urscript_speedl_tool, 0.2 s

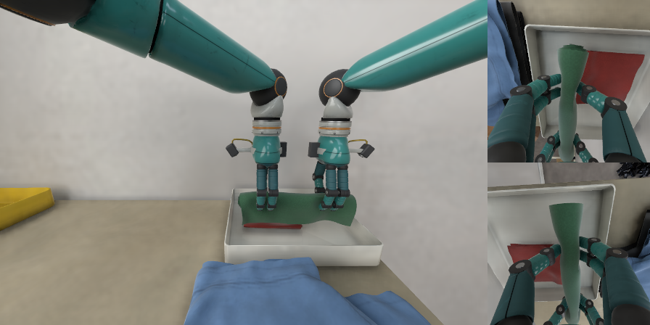R 184 181 360, -1 100 0, 0 0 -100, 19, tips 0 -19 146, 12 17 147, -12 17 146. L 46 180 358, 0 100 -1, 1 1 100, 16, tips 0 16 146, 12 -17 147, -12 -17 146. Base. Head 0 14. Camera 285, 0 25 97, 100 0 0

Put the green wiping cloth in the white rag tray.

speedl(in_tool([0.000, -0.008, 0.031, 0.00, 0.00, 0.00]), a=5) # right
rq_move(223) # right
set_thumb([0.000, 0.000, 0.000]) # right
set_index([0.000, 0.000, 0.000]) # right
set_middle([0.000, 0.000, 0.000]) # right
speedl(in_tool([0.000, 0.006, 0.035, 0.00, 0.00, 0.00]), a=5) # left
rq_move(225) # left
set_thumb([0.000, 0.000, 0.000]) # left
set_index([0.000, 0.000, 0.000]) # left
set_middle([0.000, 0.000, 0.000]) # left
set_base([0.000, 0.000, 0.00])
set_head([0.00, 0.00])
